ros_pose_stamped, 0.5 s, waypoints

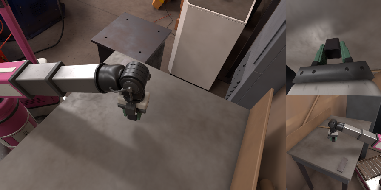R 323 660 74, 0 0 -100, 49 87 0, 38. Camera 665 564 656, -56 21 -80, 26 96 6
pose: {position: {x: 0.3233, y: 0.6603, z: 0.0737}, orientation: {x: 0.255, y: 0.967, z: -0.001, w: 0.002}}
gripper: {position: 0.0379}

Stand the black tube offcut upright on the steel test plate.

pose: {position: {x: 0.1214, y: 0.6689, z: 0.0760}, orientation: {x: 0.355, y: 0.935, z: -0.002, w: 0.003}}
gripper: {position: 0.0277}
